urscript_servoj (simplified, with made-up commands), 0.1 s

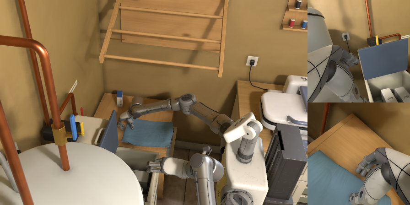R joints 52 64 -65 62 80 -46 10, 716 -581 26, -18 -3 -98, 98 -1 -18, 51, tips 13 17 134, 25 84 135, 7 85 135, -11 85 131. L joints 110 96 -48 135 -83 76 -92, 389 166 555, 34 -40 -85, -94 -12 -32, 104, tips 9 10 133, 25 -112 135, 6 -113 135, -11 -113 131. Torso joints 449. Camera 329 1039 1595, 10 -77 -63, -99 -16 4
right: servoj([0.9108, 1.1148, -1.1329, 1.0774, 1.4044, -0.8032, 0.1768])
right: rq_move(128)
right: set_thumb([0.013, 0.017, 0.134])
right: set_index([0.025, 0.084, 0.135])
right: set_middle([0.007, 0.085, 0.135])
right: set_ring([-0.011, 0.085, 0.131])
left: servoj([1.9238, 1.6788, -0.8301, 2.3522, -1.4464, 1.3328, -1.6062])
left: rq_move(0)
left: set_thumb([0.009, 0.010, 0.133])
left: set_index([0.025, -0.112, 0.135])
left: set_middle([0.006, -0.113, 0.135])
left: set_ring([-0.011, -0.113, 0.131])
set_torso([0.449])

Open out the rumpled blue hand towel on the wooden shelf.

right: servoj([0.9106, 1.1063, -1.1172, 1.0468, 1.4490, -0.8130, 0.1322])
right: set_index([0.025, 0.085, 0.135])
